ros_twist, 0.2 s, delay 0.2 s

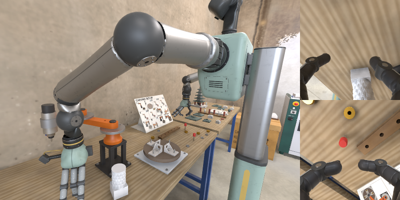R 392 -324 131, 0 0 -100, 63 78 0, 22, tips 0 -21 129, 23 101 130, 0 19 131, -23 102 129. L 320 619 112, -2 -4 -100, 83 -56 1, 61, tips 0 40 144, 23 -103 129, 0 -39 146, -23 -103 129. Base. Camera -128 801 496, 62 -76 -19, -77 -64 4

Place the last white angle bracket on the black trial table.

right_twist: {linear: {x: 0.001, y: 0.002, z: 0.000}, angular: {x: 0.00, y: 0.00, z: 0.00}}
right_gripper: {position: 0.023}
right_thumb: {thumb_x: 0.000, thumb_y: 0.000, thumb_z: 0.000}
right_index: {index_x: 0.000, index_y: 0.000, index_z: 0.000}
right_middle: {middle_x: 0.000, middle_y: 0.000, middle_z: 0.000}
right_ring: {ring_x: 0.000, ring_y: 0.000, ring_z: 0.000}
left_twist: {linear: {x: 0.027, y: 0.191, z: -0.037}, angular: {x: -0.18, y: 0.19, z: -0.58}}
left_gripper: {position: 0.063}
left_thumb: {thumb_x: 0.000, thumb_y: 0.000, thumb_z: 0.000}
left_index: {index_x: 0.000, index_y: 0.000, index_z: 0.000}
left_middle: {middle_x: 0.000, middle_y: 0.000, middle_z: 0.000}
left_ring: {ring_x: 0.000, ring_y: 0.000, ring_z: 0.000}
cmd_vel: {linear: {x: 0.000, y: 0.000}, angular: {z: 0.00}}
